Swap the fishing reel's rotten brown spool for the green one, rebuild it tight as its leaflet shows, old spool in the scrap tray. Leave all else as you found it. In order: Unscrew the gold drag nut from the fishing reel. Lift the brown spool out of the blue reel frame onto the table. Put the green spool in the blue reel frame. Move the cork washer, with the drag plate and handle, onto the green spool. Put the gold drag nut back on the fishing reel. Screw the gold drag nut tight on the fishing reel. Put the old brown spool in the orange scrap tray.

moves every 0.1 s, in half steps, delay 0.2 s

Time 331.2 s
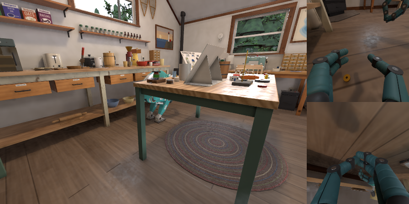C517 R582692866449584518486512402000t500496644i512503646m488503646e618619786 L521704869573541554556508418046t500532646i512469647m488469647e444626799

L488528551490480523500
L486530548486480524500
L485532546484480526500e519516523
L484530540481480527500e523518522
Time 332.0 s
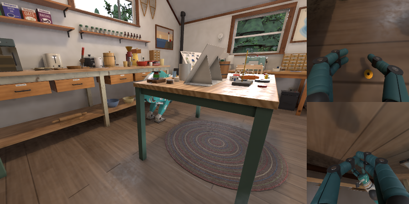C517 R582692866449584518486512402000t500496644i512503646m488503646e618619786 L514717887537574557573515433046t500532646i512469647m488469647e452633808

L492512497468490523500e526514526
L496508489468492521500e526514524
L499502484469496519500e525512524
L501496478469498517500e523510524
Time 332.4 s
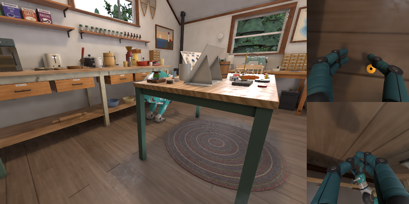C517 R582692866449584518486512402000t500496644i512503646m488503646e618618786 L511721887518590540576513436046t500532646i512469647m488469647e457636813

L501492478469500515500e519508523
L501490478471500514500e521508522
L503486478474502510500e520506517
L505486479479502507500
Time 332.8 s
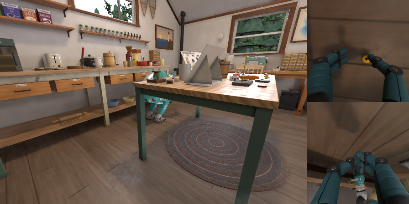C517 R582692866449584518486512402000t500496644i512503646m488503646e618619786 L511720881506598518575507435046t500532646i512469647m488469647e462638818

L503488482483502507500
L502492488487502506500
L503494492
L501498496496500501500
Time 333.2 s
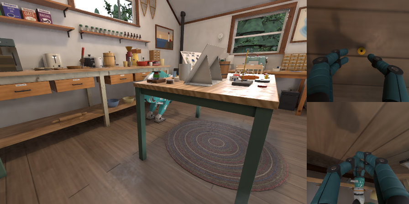C517 R582692866449584518486512402000t500496644i512503646m488503646e618618786 L512717877501600503574501433046t500532646i512469647m488469647e465639822

hold
L500500502500500500500
hold
hold
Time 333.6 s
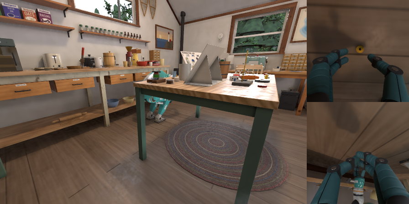C517 R582692866449584518486512402000t500496644i512503646m488503646e618618786 L513716876500600500574500433046t500532646i512469647m488469647e466639823

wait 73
L505520495t500499500m500501500
L509540491
L509548491t500496499i500503499m500504499
L509546493t500499500i500501500m500501500
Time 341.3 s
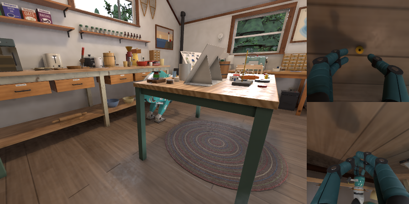C517 R582692866449584518486512402000t500496644i512503646m488503646e618618786 L513719875500600500574500433046t500532646i512469647m488469647e467640823

L505540495t500496499i500503499m500503499
L502532498t500501500i500500501m500499500
L500518500
L500506500
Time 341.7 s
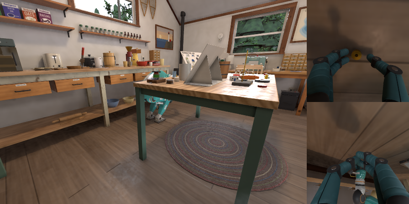C517 R582692866449584518486512402000t500496644i512503646m488503646e618618786 L514729874500600500574500433041t500529645i512471646m488472646e471641823

hold
Lt500497501i500505500m500504501
Lt500496500m500504500
Lt500496500i500506499m500505500
Lt500495500i500506500m500506500
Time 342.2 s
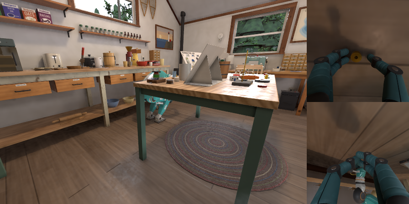C517 R582692866449584518486512402000t500496644i512503646m488503646e618618786 L514731874500600500574500433042t500530645i512471647m488471647e472641824

Lt500495500i500505500m500505500
Li500505500m500505500
Lt500495500i500505500m500505500
Lt500495500i500505500m500505500
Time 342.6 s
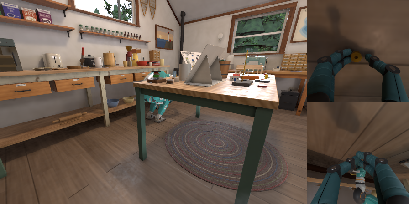C517 R582692866449584518486512402000t500496644i512503646m488503646e618618786 L514730874500600500574500433030t500525645i512478647m488477647e472641824

Li500505500m500505500
Lt500495500i500505500m500505500
Lt500499500i500501500m500501500
Lt500496499i500503499m500503499
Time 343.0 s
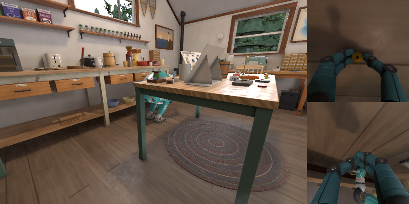C517 R582692866449584518486512402000t500496644i512503646m488503646e618618786 L514730874500600500574500433020t500520645i512483647m488482647e472641824

Lt500492496i500506497m500507497
Lt500489496i500508497m500509497
hold
Li500508498m500509497
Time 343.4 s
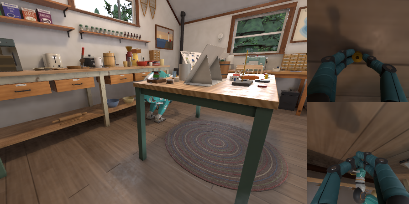C517 R582692866449584518486512402000t500496644i512503646m488503646e618618786 L514731874500600500574500433017t500518645i512485646m488483647e472641824

hold
hold
Lt500490496
hold
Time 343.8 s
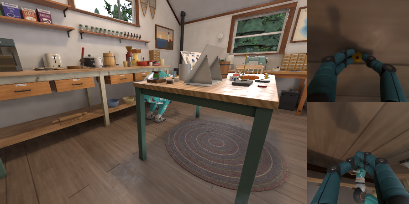C517 R582692866449584518486512402000t500496644i512503646m488503646e618618786 L514731874500600500574500433016t500518645i512485647m488484647e472641824

hold
hold
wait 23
L500496500
L500484500
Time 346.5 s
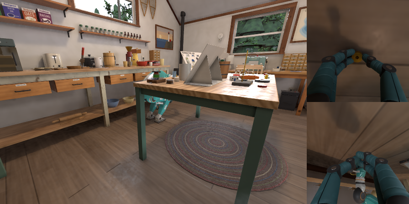C517 R582692866449584518486512402000t500496644i512503646m488503646e618618786 L514731874500600500574500433016t500518645i512485647m488484647e472641824

L500468500
L498456500
L502450498
L521446495505502495500
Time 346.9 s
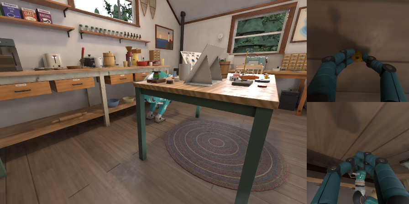C517 R582692866449584518486512402000t500496644i512503646m488503646e618618786 L514726874500600500574500433016t500518645i512485647m488484647e470640823

R502498498 L544442491509504491500
R514490486 L567440488512504488500
R529480470 L579442486515504484500
R546470453 L586440483517506482500e517502480
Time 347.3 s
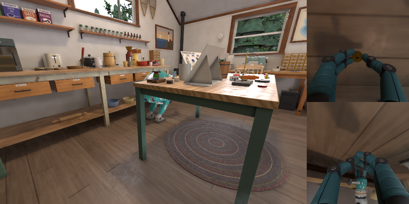C517 R582692866449584518486512402000t500496644i512503646m488503646e618618786 L521713873505600505573500431016t500518645i512485647m488484647e469640819

R556462442 L583440485517506482500
R560460441 L577446486515506484500
R556460442 L567452488512504486500
R544468454 L552462490510504489500
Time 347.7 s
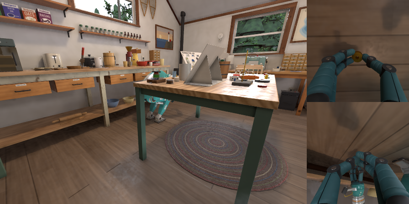C517 R593685855449584518485513402000t500496644i512503646m488503646e629617775 L540701870518597517570500428016t500518645i512485647m488484647e473640814

R531478469 L537474494509504493500
R517490482 L521488497505502495500
L506496499
R500500500
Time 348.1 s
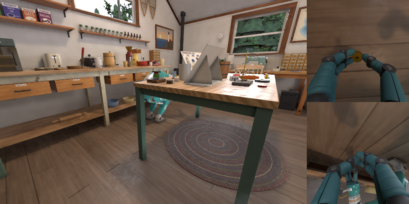C517 R602678846449584518485513402000t500496644i512503646m488503646e637613763 L551693868525594523567500426016t500518645i512485647m488484647e478641811

hold
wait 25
Lt500491497i500508496
hold
hold
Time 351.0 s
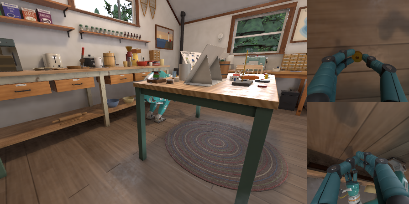C517 R602678846449584518486512402000t500496644i512503646m488503646e637613763 L551693868526594523568500426016t500518645i512485647m488484647e478641811

hold
hold
hold
hold
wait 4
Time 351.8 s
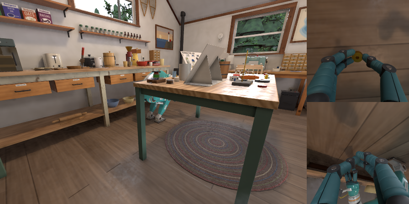C517 R602678846449584518486512402000t500496644i512503646m488503646e637613763 L551693868526594523568500426016t500518645i512485646m488484647e478641811

hold
hold
hold
hold
hold
hold
Li500507498m500509497
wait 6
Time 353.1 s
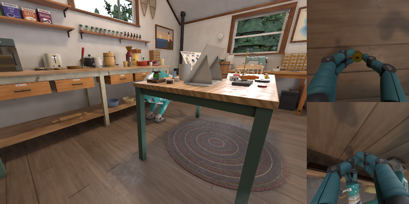C517 R602678846449584518486512402000t500496644i512503646m488503646e637613763 L551693868526594523568500426016t500518645i512485646m488484647e478641811

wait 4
R500496500 L500496500
R500492500e498498498 L500490500e500496502
R500484500e498490498 L500484500e500490502
R498478500e498482498 L500478500e500484502
R500470500e500474498 L500470500e500480500
R500464500e500468498 L500464500e502474500
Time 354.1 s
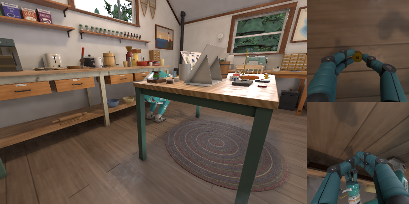C517 R602676846449584518485512402000t500496644i512503646m488503646e637612762 L551691868526594523567500426016t500518645i512485646m488484647e478640811

R502456500e498462498 L500456500e502470500
R502450500e498456498 L500450500e502466500
R500448502e498452498 L502448500e504464501
R500452502e496454499 L502452500e502462500
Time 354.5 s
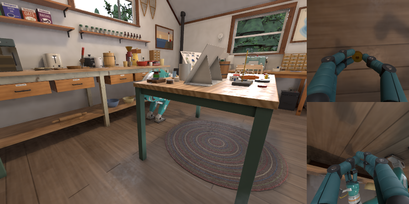C517 R602667846449584518485512402000t500496644i512503646m488503646e637603762 L551682868526594523567500426016t500518645i512485646m488484647e478632811

R500458500500500498500e492456499 L502456502e502460500
R500458500e492454499 L500456502502500500500e500458500
R502458500e492452499 L500456500e498458500
R502460502e490454500 L500462500e498458500
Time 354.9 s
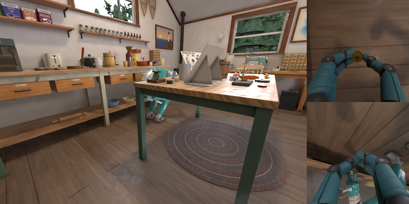C517 R602657846450584518485513402000t500496644i512503646m488503646e636595762 L551673869526594523567500426016t500518645i512485646m488484647e478626811

R500460500e490452500 L500462500e500456500
R500458500e490450500 L500458500e500456500
R500460502e490452500 L500458500e500456500
R500464500e488454500 L500462500e500456500
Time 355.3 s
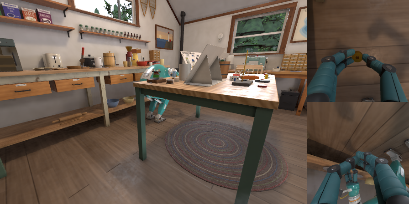C517 R603648846450584518485513402000t500496644i512503646m488503646e634584762 L551663869526594524567500426016t500518645i512485646m488484647e478616811

R500460500e490452500 L500460500e500456500
R500458500e490452500 L502458500e500456500
R500460500e490452500 L500460500e500456500
R500464500e490454500 L500462500e500456498
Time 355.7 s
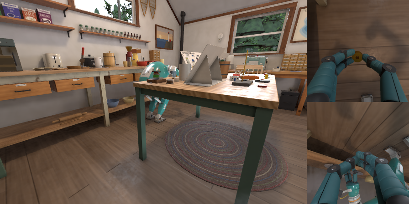C517 R603639846450584519485513402000t500496644i512503646m488503646e632574763 L552654869526594524567500426016t500518645i512485646m488484647e478607811

R502460500e490454500 L500460500e500458500
R500460500e492454501 L500460500e500458500
R500462500e492454501 L500460500e500458500
R500462500e490456500 L500462500e500458500
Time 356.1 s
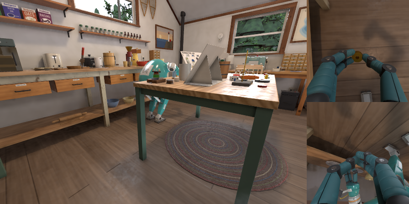C517 R603630846450584519485513402000t500496644i512503646m488503646e629563763 L552645869526594524568500426016t500518645i512485646m488484647e478597811

R500462500e490456500 L500462500e500458500
R500462502e491456503 L500462500e500458500
R500460502e494456501 L500460500e500460500
R500460500e496456499 L500460500e500462500
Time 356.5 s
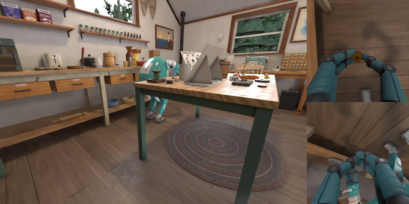C517 R603621846450584519485513402000t500496644i512503646m488503646e627553763 L552637869526594524568500426016t500518645i512485646m488484647e478588811

R502464498e494458499 L500462500i500506498m500510496e500462500
R502464500e494458501 L500464500e500460500
R500460502e494458501 L500460500e502460500
R500458500e496458499 L502458500e502462500
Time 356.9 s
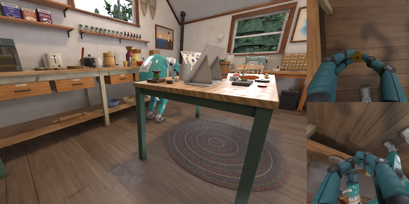C517 R603613846450584519485513402000t500496644i512503646m488503646e626544764 L552628869526594524568500426016t500518645i512485646m488484647e478579811

R500462500e496460499 L502460500e502462500
R500464500e496458501 L500462500e500462500
R500462500e496458501 L500462500e500462500
R500460500e496458499 L500460500e500462500
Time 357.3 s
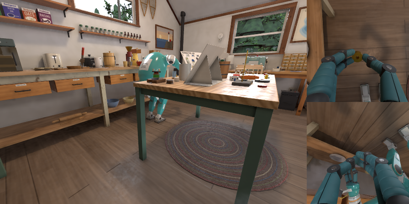C517 R603604847450584519485513402000t500496644i512503646m488503646e625534764 L552619869526594524568500426016t500518645i512485646m488484646e478571811

R500460500e496458499 L500460500e500462500
R500458500e496456501 L500460500e500462500
R500460500e494456501 L500460500e500460500
R500460500e493456503 L500460500e500458500
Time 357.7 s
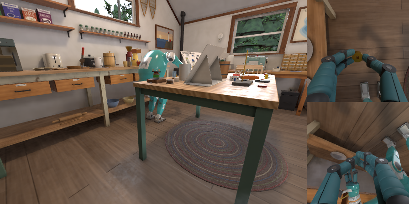C517 R603595847450584519485513402000t500496644i512503646m488503646e624525765 L552610869526594524568500426016t500518645i512485646m488484646e478562811

R500460500e493454503 L500458500e500458500
R500462500e491454503 L500460498e500458500
R500464500e489456504 L500464498e500458498
R500468500e485456506 L500468500e500456498
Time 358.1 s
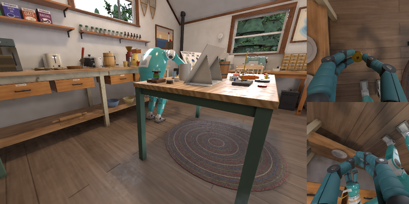C517 R603586847450584519485513402000t500496644i512503646m488503646e623515765 L552601869526594524568500426016t500518645i512485646m488484646e478553811

R498476498e481458507 L498474500e498456500
R498484498e485468506 L498482498e498468500
R498490500e491482505 L496490499500500502500e498482500
R500498498e498494502 L496498499
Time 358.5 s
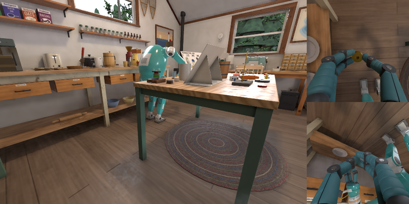C517 R603579846450584519485513402000t500496644i512503646m488503646e619505766 L552594869526594524568500426016t500518645i512485646m488484646e478543811

R500498500500500500500 L500498500
hold
hold
R502496500500500500500
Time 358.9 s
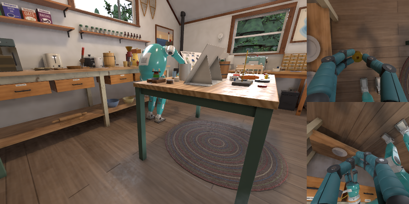C517 R602579846449584518485513402000t500496644i512503646m488503646e618503767 L551594868525594523568500426016t500518645i512485646m488484646e478541811

hold
hold
R500498502
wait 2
L500498500
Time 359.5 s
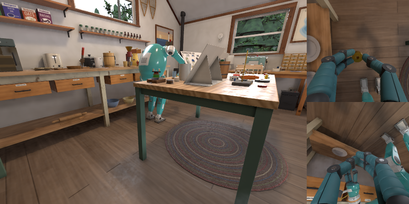C517 R602579846449584518485512402000t500496644i512503646m488503646e618503767 L551593868525594524568500426016t500518645i512485646m488484646e478541811

hold
hold
Lt500489496
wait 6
R498476498 L503480505503500496500
R497450493 L507460509505500493500
R497428491 L509446509507500491500
R495416491 L510436512508500489500
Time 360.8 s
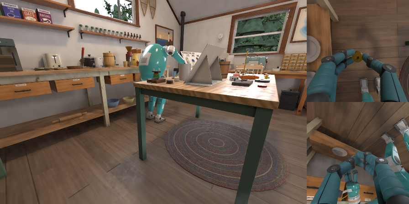C517 R602577846449584518485512402000t500496644i512503646m488503646e619502766 L551592869526593524568500426016t500518645i512485646m488484646e478541811

R495404491 L514420516510502487500
R494400489 L517408519514502486500e502500512
R494398489 L517402521515500484500e503500517
R494398489 L517402521515500482500e509498518
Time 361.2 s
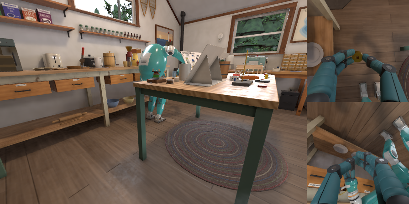C517 R601558844450584519485513402000t500496644i512503646m488503646e627495760 L554577872534589530567499426016t500518645i512485646m488484646e478541811

R494400489 L519402521515502482500
R493398491 L519402521515502484500
R493398491 L517402521513500484500
R494400489 L517402521513500482500e522492530
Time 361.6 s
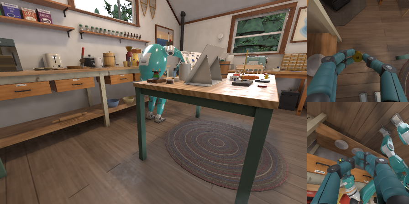C517 R600536842450584519485513402000t500496644i512503646m488503646e633486756 L559556877545580540566499425016t500518645i512485646m488484646e480541815

R496400489 L517402519515502484500
R495398491 L517404521515502484500
R493398491 L517404521515500482500
R493398491 L517404521515500484500
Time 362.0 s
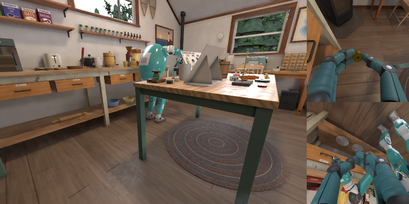C517 R599513840450584519485513402000t500496644i512503646m488503646e637475755 L563534882555569547566499425016t500518645i512485646m488484646e485539821

R494400489 L519402521515502484500e534482542
R494400489 L519402521515502482500e532478544
R495408491 L517404519515500482500e534476540
R497418493 L517406519515500484500e536474538
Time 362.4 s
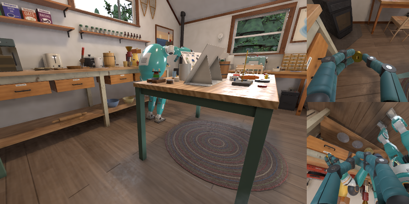C517 R597490837449584519485513402000t500496644i512503646m488503646e638464757 L568512887563556553565499424016t500518645i512485646m488484646e493535829

R497434493 L515416519512500486500i500505499e535474536
R497448495 L514428516510500487500
R498472498 L510440514510500489500
L509452509507502491500
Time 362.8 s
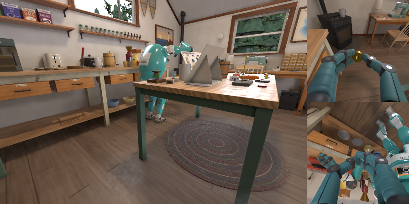C517 R596472836449584519486513402000t500496644i512503646m488503646e638455758 L572491892570542558564500424016t500518645i512485646m488484646e501530837

L505474505505502495500
hold
hold
hold
